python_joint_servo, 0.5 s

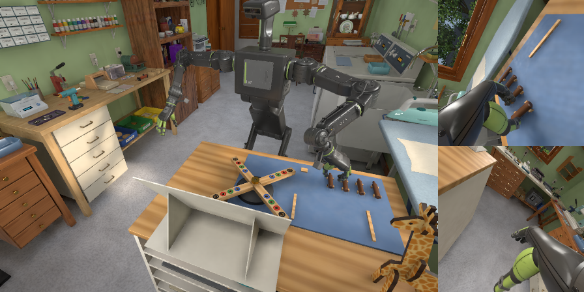R joints 63 91 -92 117 -134 34 -130, 396 -415 863, 0 0 -100, 100 0 0, 96, tips 15 -12 123, 21 106 124, 4 106 125, -13 107 122, -28 104 102. L joints 85 64 -104 90 68 -107 123, 388 482 894, -30 -6 -95, 20 -98 0, 34, tips 15 -22 125, 24 -71 126, 6 -71 126, -10 -40 66, -21 -39 60. Torso joints 440. Base. Camera 1193 465 1503, -69 -46 -56, -54 84 -3
right.servo_j([1.096, 1.592, -1.606, 2.034, -2.342, 0.597, -2.275])
right.gripper.move(0.096)
right.move_thumb(0.015, -0.012, 0.123)
right.move_index(0.021, 0.106, 0.124)
right.move_middle(0.004, 0.106, 0.125)
right.move_ring(-0.013, 0.107, 0.122)
right.move_little(-0.028, 0.104, 0.102)
left.servo_j([1.480, 1.118, -1.814, 1.571, 1.189, -1.864, 2.142])
left.gripper.move(0.034)
left.move_thumb(0.015, -0.022, 0.125)
left.move_index(0.024, -0.071, 0.126)
left.move_middle(0.006, -0.071, 0.126)
left.move_ring(-0.010, -0.040, 0.066)
left.move_little(-0.021, -0.039, 0.060)
torso.move(0.440)
base.move(0.000, 0.000, 0.000)

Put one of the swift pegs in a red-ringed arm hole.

left.servo_j([1.467, 1.112, -1.814, 1.562, 1.184, -1.852, 2.144])
left.move_little(-0.022, -0.039, 0.060)
